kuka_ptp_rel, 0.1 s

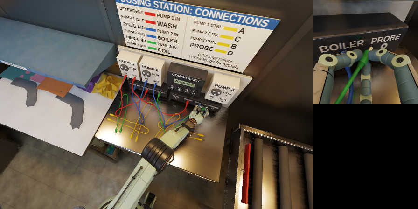R joints 17 49 87 3 -36 115, 750 -248 980, 91 -32 -28, -41 -82 -39, 12, tips 0 -15 146, 11 6 145, -13 7 146. Torso joints 280. Base. Camera 199 -141 1909, 44 20 -88, 38 -93 -2

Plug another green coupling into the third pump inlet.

PTP_REL {A1 -0.09, A2 -1.00, A3 1.69, A4 4.13, A5 -0.27, A6 -4.42}
GRIP(0.0)
